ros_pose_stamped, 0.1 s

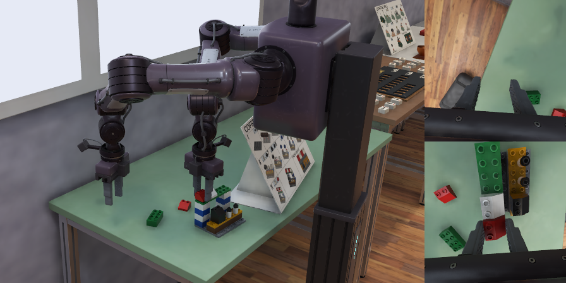R 266 112 108, 0 0 -100, -97 26 0, 31. L 475 257 113, 0 0 -100, 10 -100 0, 45. Base. Camera -377 1435 917, 39 -83 -40, -90 -44 4
right_pose: {position: {x: 0.2664, y: 0.1117, z: 0.1077}, orientation: {x: -0.608, y: 0.794, z: 0.000, w: 0.000}}
right_gripper: {position: 0.0310}
left_pose: {position: {x: 0.4754, y: 0.2569, z: 0.1130}, orientation: {x: -0.999, y: -0.049, z: -0.001, w: 0.000}}
left_gripper: {position: 0.0449}
base: {forward: 0.0000, left: 0.0000, turn_left: 0.000}

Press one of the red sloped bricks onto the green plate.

right_pose: {position: {x: 0.2661, y: 0.1106, z: 0.0982}, orientation: {x: -0.608, y: 0.794, z: 0.000, w: 0.001}}
right_gripper: {position: 0.0000}
left_pose: {position: {x: 0.4756, y: 0.2571, z: 0.1124}, orientation: {x: -0.999, y: -0.049, z: -0.001, w: 0.000}}
base: {forward: 0.0001, left: 0.0000, turn_left: 0.000}
